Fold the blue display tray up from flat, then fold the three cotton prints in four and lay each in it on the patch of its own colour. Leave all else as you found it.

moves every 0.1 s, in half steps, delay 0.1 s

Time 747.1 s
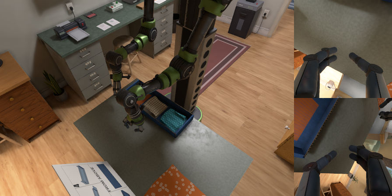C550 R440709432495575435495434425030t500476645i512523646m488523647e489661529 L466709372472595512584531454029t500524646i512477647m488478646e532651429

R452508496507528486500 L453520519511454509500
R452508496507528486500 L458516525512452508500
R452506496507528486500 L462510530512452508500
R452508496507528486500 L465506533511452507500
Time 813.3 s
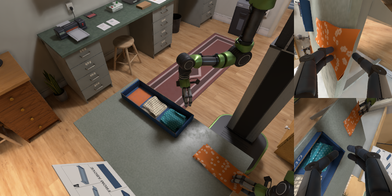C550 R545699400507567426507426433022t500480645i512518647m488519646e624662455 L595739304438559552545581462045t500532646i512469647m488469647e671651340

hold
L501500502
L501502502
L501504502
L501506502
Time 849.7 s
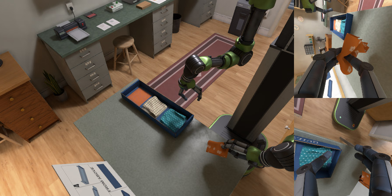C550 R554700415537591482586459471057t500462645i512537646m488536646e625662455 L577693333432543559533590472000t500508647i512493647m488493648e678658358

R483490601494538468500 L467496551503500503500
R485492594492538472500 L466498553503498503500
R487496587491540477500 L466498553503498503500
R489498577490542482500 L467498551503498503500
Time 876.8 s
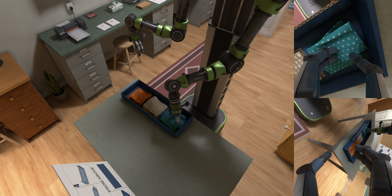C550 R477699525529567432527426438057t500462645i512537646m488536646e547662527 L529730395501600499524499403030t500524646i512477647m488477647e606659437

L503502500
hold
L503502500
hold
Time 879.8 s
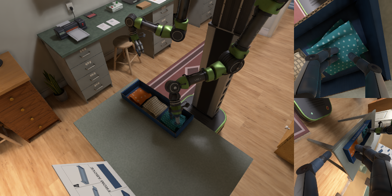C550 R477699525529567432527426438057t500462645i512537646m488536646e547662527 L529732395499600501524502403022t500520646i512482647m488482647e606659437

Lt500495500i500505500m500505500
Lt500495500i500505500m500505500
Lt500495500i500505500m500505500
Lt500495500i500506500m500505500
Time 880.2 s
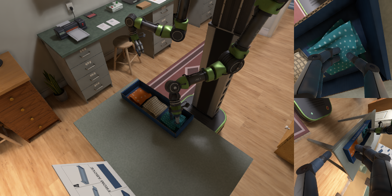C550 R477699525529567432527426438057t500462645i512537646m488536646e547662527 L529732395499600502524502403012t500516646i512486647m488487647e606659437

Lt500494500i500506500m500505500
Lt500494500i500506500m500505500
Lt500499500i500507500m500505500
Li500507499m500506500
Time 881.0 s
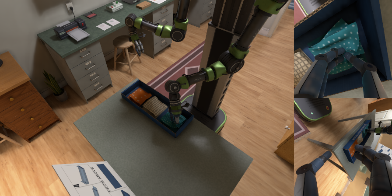C550 R477699525529567432527426438057t500462645i512537646m488536646e547662527 L529732395499600502524502403000t500511646i512497646m488496646e606659437

Li500505498
hold
L504504502
hold
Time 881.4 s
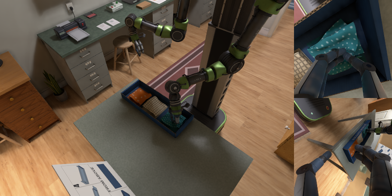C550 R477699525529567432527426438057t500462645i512537646m488536646e547662527 L529732395499600502524502403000t500508645i512499645m488496646e606659437

hold
hold
hold
hold
L504504502
hold
hold
L504506502
hold
L503504500
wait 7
L503496500
L504492502
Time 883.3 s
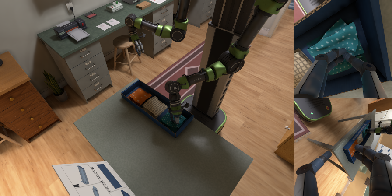C550 R477699525529567432527426438057t500462645i512537646m488536646e547662527 L529732395499600502524502403000t500508644i512499645m488497646e606659437

L504486502
L504480502
L503472500
L503466500
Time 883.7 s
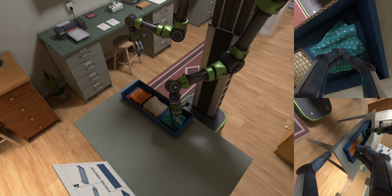C550 R477699525529567432527426438057t500462645i512537646m488536646e547662527 L529729396499600502524502403000t500508644i512499645m488496647e607659437

L503460500
L503458500
L502466499
hold
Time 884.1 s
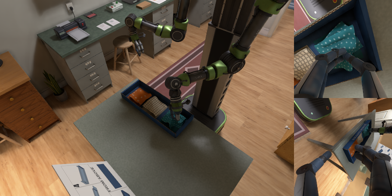C550 R477699525529567432527426438057t500462645i512537646m488536646e547662527 L529723396499600502524502403000t500508644i512499645m488496647e608660437

hold
hold
hold
hold
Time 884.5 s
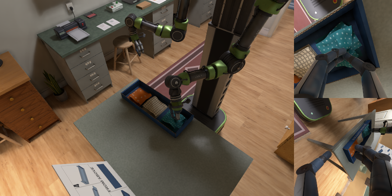C550 R477699525529567432527426438057t500462645i512537646m488536646e547662527 L529722395499600502524502403000t500508644i512499645m488496647e608660437

hold
hold
hold
hold
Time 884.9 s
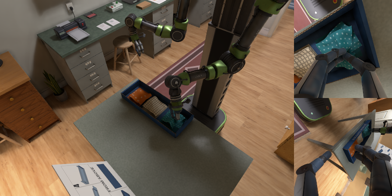C550 R477699525529567432527426438057t500462645i512537646m488536646e547662527 L529722395499600502524502403000t500507644i512499645m488496647e608660437

hold
hold
hold
hold
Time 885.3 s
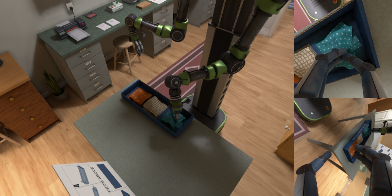C550 R477699525529567432527426438057t500462645i512537646m488536646e547662527 L529722395499600502524502403000t500507644i512499645m488496647e607660437

hold
hold
hold
hold
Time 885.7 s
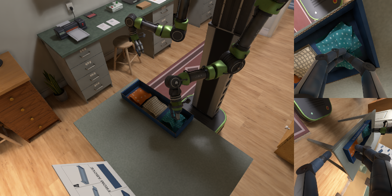C550 R477699525529567432527426438057t500462645i512537646m488536646e547662527 L529722395499600502524502403000t500507644i512499645m488496647e608660437

hold
hold
hold
hold
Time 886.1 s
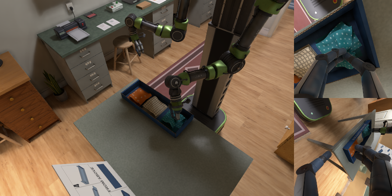C550 R477699525529567432527426438057t500462645i512537646m488536646e547662527 L529722395499600502524502403000t500508644i512499645m488496647e608660437

hold
hold
hold
hold
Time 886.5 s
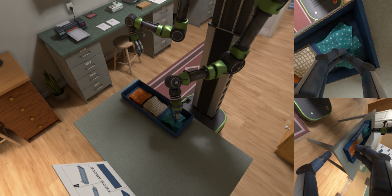C550 R477699525529567432527426438057t500462645i512537646m488536646e547662527 L529722395499600502524502403000t500508644i512499645m488496647e608660437

hold
hold
hold
hold
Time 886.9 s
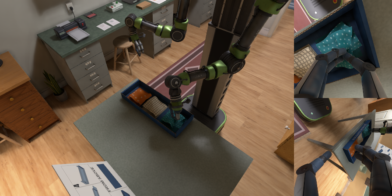C550 R477699525529567432527426438057t500462645i512537646m488536646e547662527 L529722395499600502524502403000t500508644i512499645m488496647e608660437

hold
hold
hold
hold
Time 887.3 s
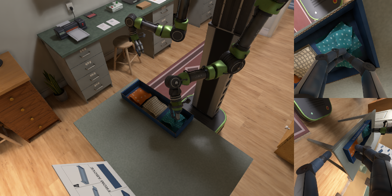C550 R477699525529567432527426438057t500462645i512537646m488536646e547662527 L529722395499600502524502403000t500507644i512499645m488496647e608660437

hold
hold
hold
hold
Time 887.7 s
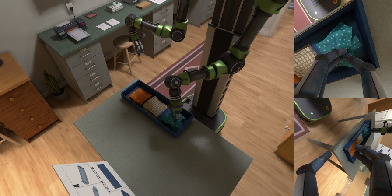C550 R477699525529567432527426438057t500462645i512537646m488536646e547662527 L529722395499600502524502403000t500507644i512499645m488496647e608660437

hold
hold
hold
hold
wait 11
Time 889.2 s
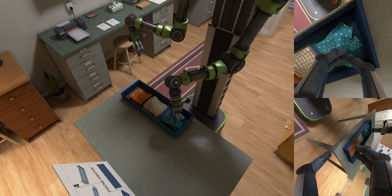C550 R477699525529567432527426438057t500462645i512537646m488536646e547662527 L529722395499600502524502403000t500507644i512499645m488496647e608660437

hold
hold
hold
hold
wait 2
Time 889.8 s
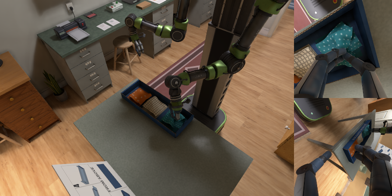C550 R477699525529567432527426438057t500462645i512537646m488536646e547662527 L529722395499600502524502403000t500507644i512499645m488496647e608660437

hold
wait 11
L502472499500506500500
L503444497499512498500
L502422496499516498500
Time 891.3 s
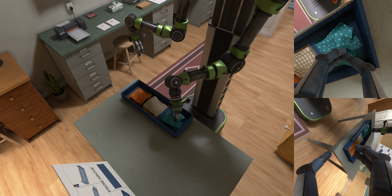C550 R477699525529567432527426438057t500462645i512537646m488536646e547662527 L529720395499600502522502403000t500507644i512499645m488496647e608660437

L502416496497518500500
L502414496497518500500
L502412496497520500500
L502412496500522500500
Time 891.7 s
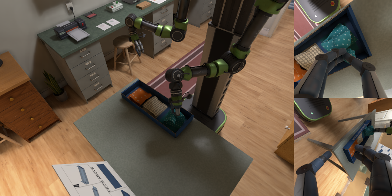C550 R477699525529567432527426438057t500462645i512537646m488536646e547662527 L529707395500600500513501401000t500507644i512499645m488496647e609660438

L502412496500522500500
L502412496500524500500
L502412496500526500500
L502412496500528500500
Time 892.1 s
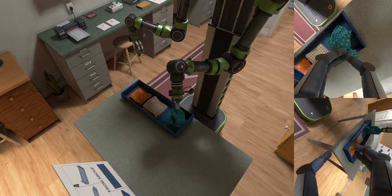C550 R477699525529567432527426438057t500462645i512537646m488536646e547662527 L529693394500600500500500400000t500507644i512499645m488496647e608660437

L502412496500528500500
L502412496500526500500
L500412497500526500500
L499412496500528500500
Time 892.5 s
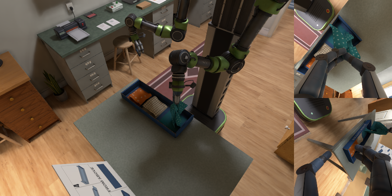C550 R477699525529567432527426438057t500462645i512537646m488536646e547662527 L528679393500600500485500401000t500507644i512499645m488496647e605659436

L496412495500528500500
L493414495500530500500
L493414495500530500500
L492412496500530500500
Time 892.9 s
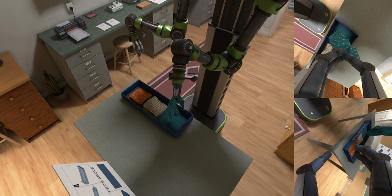C550 R477699525529567432527426438057t500462645i512537646m488536646e547662527 L527665393500600500470500405000t500507644i512499645m488496647e600657433

L492416496500528500500
L495438497500520500500
hold
hold
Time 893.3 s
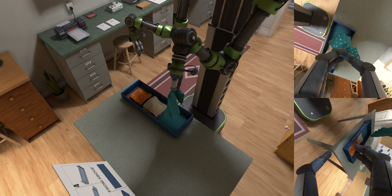C550 R477699525529567432527426438057t500462645i512537646m488536646e547662527 L526654392500600500457500410000t500507644i512499645m488496647e594654431

hold
hold
hold
hold
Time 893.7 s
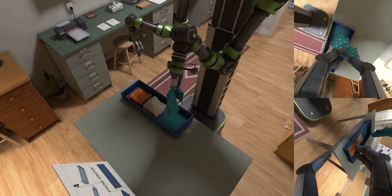C550 R477699525529567432527426438057t500462645i512537646m488536646e547662527 L526653392500600500456500410000t500507644i512499645m488496647e594654431

hold
hold
hold
hold
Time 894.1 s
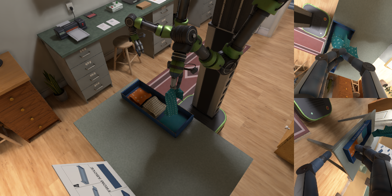C550 R477699525529567432527426438057t500462645i512537646m488536646e547662527 L525653392500600500456500410000t500507644i512499645m488496647e594654431

hold
hold
hold
hold
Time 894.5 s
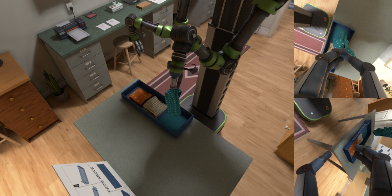C550 R477699525529567432527426438057t500462645i512537646m488536646e547662527 L526653392500600500456500410000t500507644i512499645m488496647e594654431

hold
hold
hold
hold
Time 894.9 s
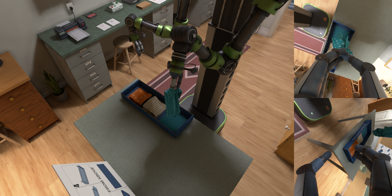C550 R477699525529567432527426438057t500462645i512537646m488536646e547662527 L526653392500600500456500410000t500507644i512499645m488496647e594654431

hold
hold
hold
hold
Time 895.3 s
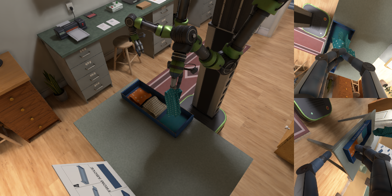C550 R477699525529567432527426438057t500462645i512537646m488536646e547662527 L526653392500600500456500410000t500507644i512499645m488496647e594654431

hold
hold
hold
hold
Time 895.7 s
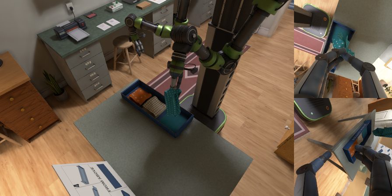C550 R477699525529567432527426438057t500462645i512537646m488536646e547662527 L526653392500600500456500410000t500507644i512499645m488496647e594654431

hold
hold
hold
hold
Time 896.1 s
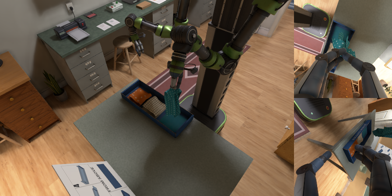C550 R477699525529567432527426438057t500462645i512537646m488536646e547662527 L526653392500600500456500410000t500507644i512499645m488496647e594654431

hold
hold
hold
hold
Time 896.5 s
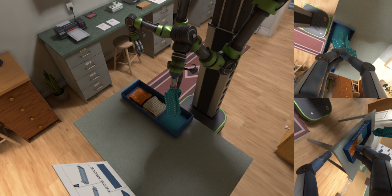C550 R477699525529567432527426438057t500462645i512537646m488536646e547662527 L526653392500600500456500410000t500507644i512499645m488496647e594654431

hold
B501499500
B505493499
B512482498
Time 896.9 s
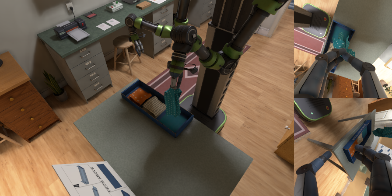C550 R477699525529567432527426438057t500462645i512537646m488536646e546662527 L525653392500600500456500410000t500507644i512499645m488496647e592654431

B520470498
B527461497
B532454496
B535449496
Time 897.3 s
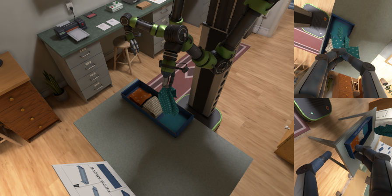C550 R462698529528567432526426438057t500462645i512537646m488536646e529662531 L510653396500600500455500411000t500507644i512499645m488496647e574654434

B536443495
B535444497
B532451496
B528458496
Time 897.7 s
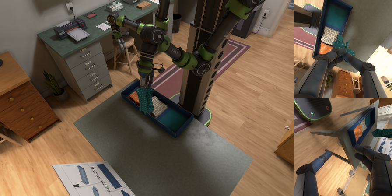C550 R437698535528568432526427437057t500462645i512537646m488536646e499662540 L483653401500600501454501411000t500507644i512499645m488496647e545653443

B523468497
B515480498
B507492499
hold
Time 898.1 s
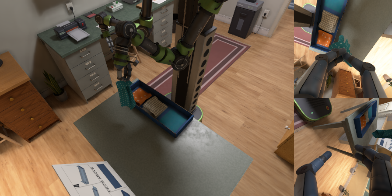C550 R421699542527567431525426437057t500462645i512537646m488536646e488662543 L465653408501600500453500412000t500507644i512499645m488496647e533654446

hold
hold
hold
hold
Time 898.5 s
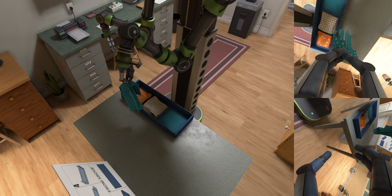C550 R423698541527567431525426437057t500462645i512537646m488536646e488662543 L467652407500600500453500412000t500507644i512499645m488496647e533654446

hold
hold
hold
hold
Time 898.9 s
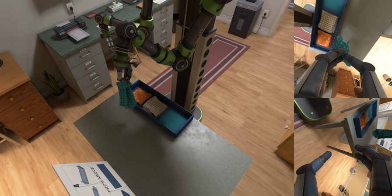C550 R421698541527567431525426437057t500462645i512537646m488536646e488662543 L466653407500600500453500412000t500507644i512499645m488496647e533654446

hold
hold
hold
hold
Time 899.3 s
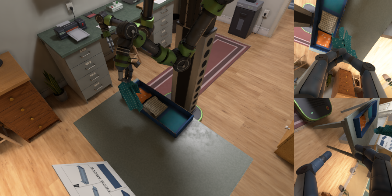C550 R422698541527567431525426437057t500462645i512537646m488536646e488662543 L466652407500600500453500412000t500507644i512499645m488496647e533654446

R501502504 L501500504
hold
R501502504
hold
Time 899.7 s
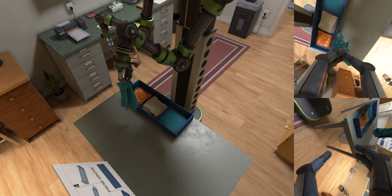C550 R422698541527567431525426437057t500462645i512537646m488536646e488662543 L466652407500600500453500412000t500507644i512499645m488496647e533654446

hold
hold
hold
hold
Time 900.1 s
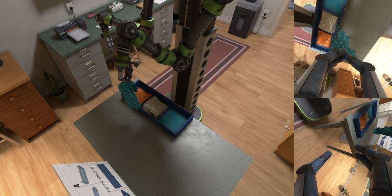C550 R422698541527567431525426437057t500462645i512537646m488536646e488662543 L466652408500600500453500412000t500507644i512499645m488496647e533654446

hold
hold
hold
hold
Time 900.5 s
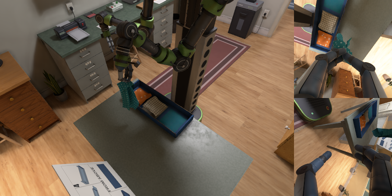C550 R422698541527567431525426437057t500462645i512537646m488536646e488662543 L466652407500600500453500412000t500507644i512499645m488496647e533654446

hold
hold
hold
hold
